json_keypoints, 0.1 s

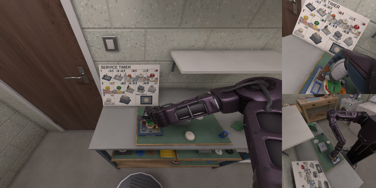R 421 69 95, -7 30 -95, 98 22 0, 9, tips 13 23 104, 13 53 105, 6 38 53, -8 35 47, -18 35 43. Base. Camera 131 18 574, 70 17 -70, 23 -97 0
{"arm": {"points": [429.4, 33.4, 209.4, 407.0, 66.2, 95.3, 435.7, 72.6, 95.2], "thumb": [13.2, 23.0, 104.4], "index": [13.1, 52.6, 105.2], "middle": [5.6, 37.5, 53.1], "ring": [-8.3, 35.4, 47.2], "little": [-18.4, 34.7, 42.9]}, "base": [0.0, 0.0, 0.000]}

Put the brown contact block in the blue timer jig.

{"arm": {"points": [430.7, 33.5, 208.1, 412.1, 67.1, 94.0, 431.6, 71.7, 93.9], "thumb": [14.5, 35.1, 101.4], "index": [14.9, 40.8, 101.3], "middle": [5.5, 37.1, 53.4], "ring": [-8.4, 34.6, 47.7], "little": [-18.1, 34.7, 42.8]}}
